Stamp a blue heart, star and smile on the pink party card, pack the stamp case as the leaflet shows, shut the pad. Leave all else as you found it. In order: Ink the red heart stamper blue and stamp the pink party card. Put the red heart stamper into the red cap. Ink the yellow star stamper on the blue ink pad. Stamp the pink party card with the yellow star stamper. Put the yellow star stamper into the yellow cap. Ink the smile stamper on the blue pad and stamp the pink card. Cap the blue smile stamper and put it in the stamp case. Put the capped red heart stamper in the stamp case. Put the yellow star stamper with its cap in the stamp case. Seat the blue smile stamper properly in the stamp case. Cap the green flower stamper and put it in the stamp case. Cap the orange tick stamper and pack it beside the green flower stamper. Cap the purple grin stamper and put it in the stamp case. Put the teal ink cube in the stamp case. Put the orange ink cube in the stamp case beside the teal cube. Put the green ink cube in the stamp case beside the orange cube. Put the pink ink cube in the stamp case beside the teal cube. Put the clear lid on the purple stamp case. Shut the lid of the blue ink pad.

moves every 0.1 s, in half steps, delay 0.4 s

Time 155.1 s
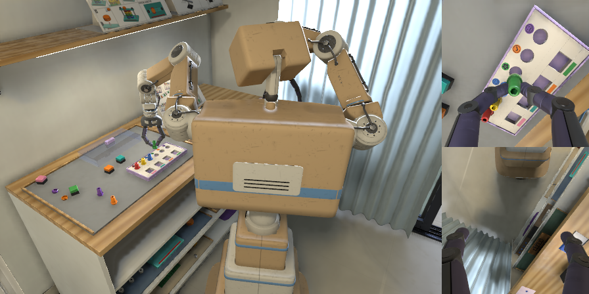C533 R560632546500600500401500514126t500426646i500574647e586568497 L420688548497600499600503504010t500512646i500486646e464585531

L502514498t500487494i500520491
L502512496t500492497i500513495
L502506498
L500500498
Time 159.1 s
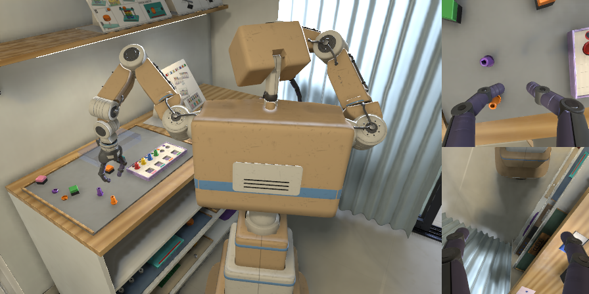C533 R560632546500600500401500514126t500426646i500574647e586568498 L391685483487599508560501580031t500524646i500477647e421580511

L505496486500496500500
hold
hold
L496516502
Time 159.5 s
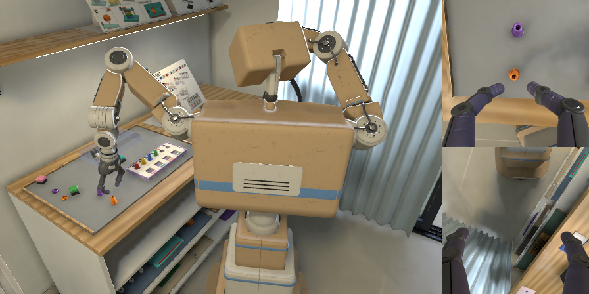C533 R560632546500600500401500514126t500426646i500574647e586568498 L395685470484598508547500588031t500524646i500477647e413580503

L490538503
L488548503
L492550503
L496542502
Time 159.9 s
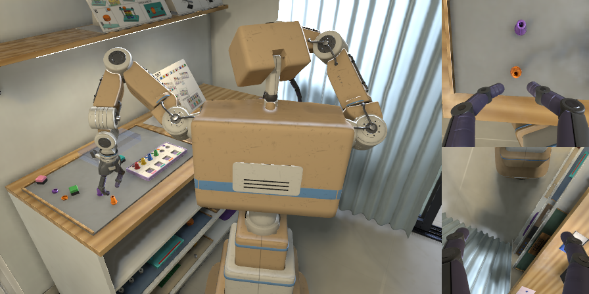C533 R560632546500600500401500514126t500426646i500574647e586568498 L394686470484598508546500589031t500524646i500477647e412581503

L500526500
L502512498
hold
hold
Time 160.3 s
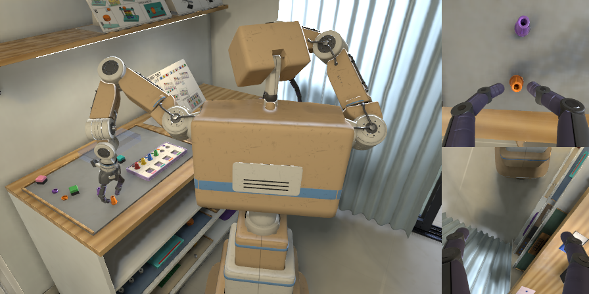C533 R560632546500600500401500514126t500426646i500574647e586568498 L392698471485599508546500589031t500525646i500477647e407588502

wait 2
L502496498t500495500i500505500
hold
Lt500495500i500505500
Lt500495500i500505500
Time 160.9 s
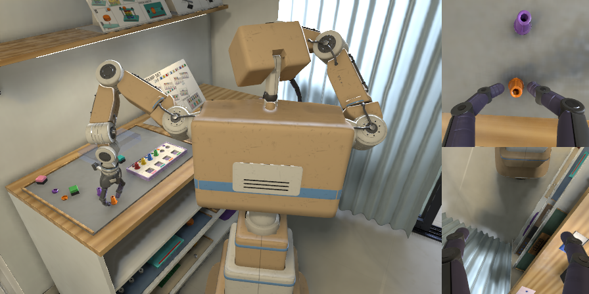C533 R560632546500600500401500514126t500426646i500574647e586568498 L392699471484598508546501589031t500524646i500477647e406590501

Lt500495500i500505500
Lt500495500i500505500
Lt500495500i500505500
Lt500497499i500505498
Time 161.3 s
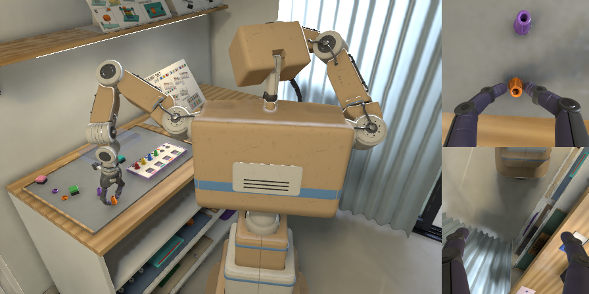C533 R560632546500600500401500514126t500426646i500574647e586568498 L392699471484598508546501589018t500518646i500483647e407590501

Lt500491496i500513494
Lt500486493i500522489
Lt500484492i500523488
Lt500484493i500523489
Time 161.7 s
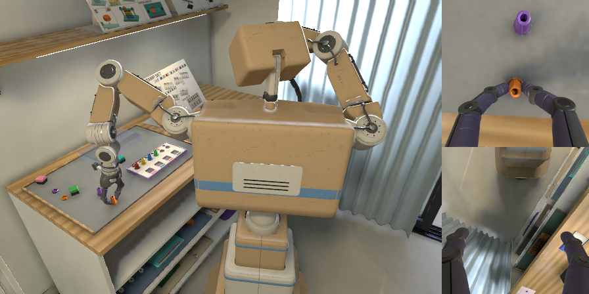C533 R560632546500600500401500514126t500426646i500574647e586568498 L392699471484598508546500589014t500515647i500485647e407590501

L502494498
L500476498
L496456498
L480448502500492500500
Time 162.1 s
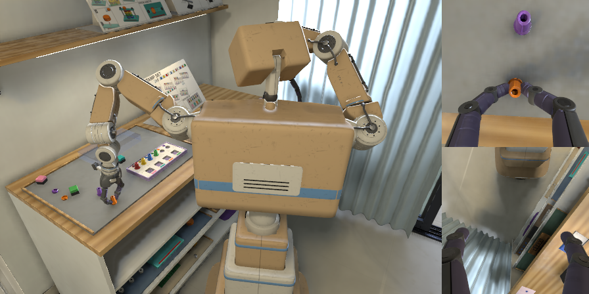C533 R560632546500600500401500514126t500426646i500574647e586568498 L392699471484598508546501589011t500514646i500486646e407590501

L461452506502482500500
L439468510502472500500
L424482512500468500500
L418488514500466500500
